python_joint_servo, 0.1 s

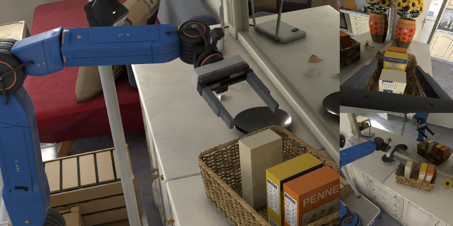R joints -81 0 95 -70 65 -94, 600 526 1084, 90 26 -34, 28 -96 0, 105. Camera 1676 228 1718, -87 9 -48, 17 98 -12
arm.servo_j([-1.415, -0.008, 1.659, -1.227, 1.131, -1.642])
arm.gripper.move(0.105)

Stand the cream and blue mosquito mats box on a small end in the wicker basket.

arm.servo_j([-1.461, -0.022, 1.586, -1.196, 1.204, -1.714])
